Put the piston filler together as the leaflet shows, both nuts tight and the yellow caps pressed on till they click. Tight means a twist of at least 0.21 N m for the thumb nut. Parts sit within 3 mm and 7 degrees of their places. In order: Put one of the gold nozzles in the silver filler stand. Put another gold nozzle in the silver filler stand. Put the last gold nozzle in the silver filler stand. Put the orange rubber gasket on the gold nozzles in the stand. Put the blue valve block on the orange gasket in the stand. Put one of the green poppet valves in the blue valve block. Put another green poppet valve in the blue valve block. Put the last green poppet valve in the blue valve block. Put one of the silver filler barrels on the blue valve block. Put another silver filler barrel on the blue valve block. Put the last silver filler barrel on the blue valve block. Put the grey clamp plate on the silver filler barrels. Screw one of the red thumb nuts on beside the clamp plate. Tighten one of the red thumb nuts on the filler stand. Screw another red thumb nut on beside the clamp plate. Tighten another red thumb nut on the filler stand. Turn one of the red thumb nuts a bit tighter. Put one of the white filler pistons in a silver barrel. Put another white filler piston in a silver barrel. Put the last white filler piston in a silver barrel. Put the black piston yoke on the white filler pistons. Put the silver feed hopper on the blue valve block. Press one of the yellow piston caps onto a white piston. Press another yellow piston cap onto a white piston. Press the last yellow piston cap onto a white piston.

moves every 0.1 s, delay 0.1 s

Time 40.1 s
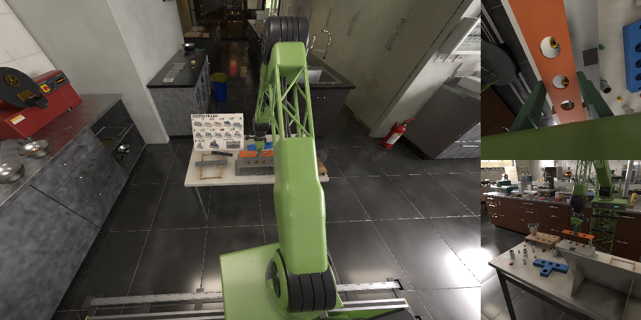C546 R528699450500600499497501600055e532530403

R500500500
R500502500
R500503500
R499505500
R499505500
R500506500
R500506499
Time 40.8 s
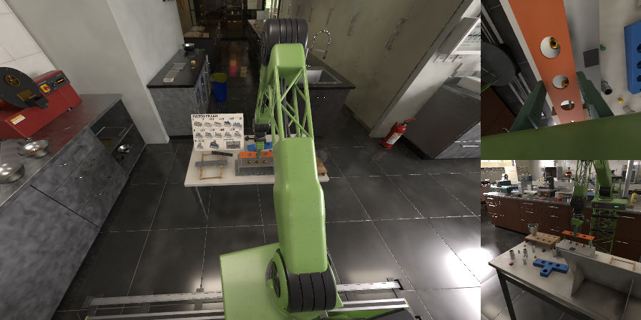C546 R528701450500600499497501600055e531532404

R500506499
R500505499
R500505500
R500505500
R500505500
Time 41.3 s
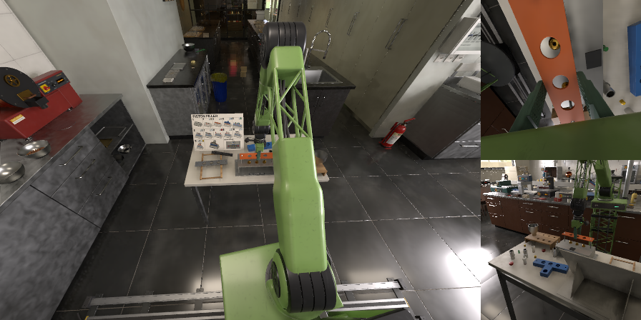C546 R528705450500600499496501600055e531534406

hold
R499503499
R499502499
R499502499499500502500
hold
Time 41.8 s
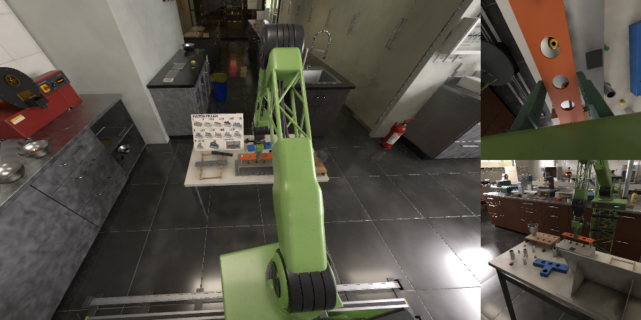C546 R528705450501600500496500600055e531534406

hold
R499510500
R499519500
R499524500
R500523500
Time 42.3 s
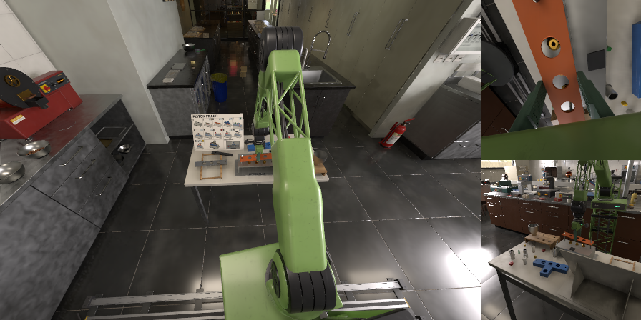C546 R528710450500600499496501600055e531539409

R500524501
R501521501
R500515500
R500511500
R500507500
